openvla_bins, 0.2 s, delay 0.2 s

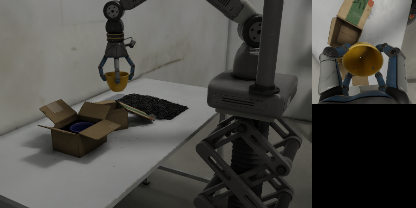R -137 -94 1217, 0 94 34, 14 33 -93, 72, tips 0 -47 123, 43 0 123, 0 39 123, -42 0 123. Camera 534, 0 -94 -33

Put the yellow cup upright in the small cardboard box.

121 127 142 128 103 118 115 128 128 128 128 128 128 128 128 128 128 128 128
